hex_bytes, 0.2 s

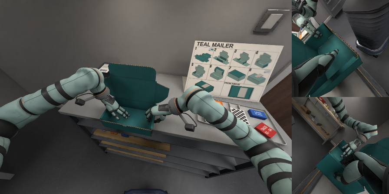R 34 385 230, -19 98 4, -96 -20 20, 13, tips 14 31 102, 18 56 106, 3 57 105. L -177 406 285, -35 93 6, -93 -36 12, 25, tips 47 -87 63, 22 -121 81, 3 -129 85. Base. Head 0 31. Camera 1270, 0 71 70, 100 0 0

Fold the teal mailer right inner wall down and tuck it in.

7F67F48037777EB7F8FFF80180C7FD7FF7E87F5800800800800800800800800800DF0800800800800800800800800800800800800800800
